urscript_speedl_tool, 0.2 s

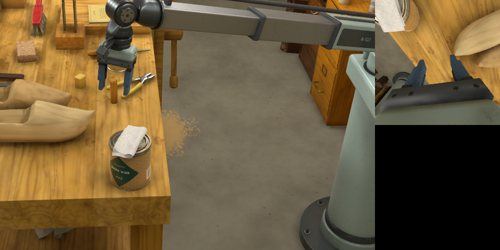R -158 892 1461, -9 99 -10, -97 -7 22, 59. Camera 1074, 3 57 82, 100 -5 0

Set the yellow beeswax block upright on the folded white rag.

speedl(in_tool([-0.187, 0.129, 0.046, -0.01, 0.03, 0.23]), a=5)
rq_move(94)
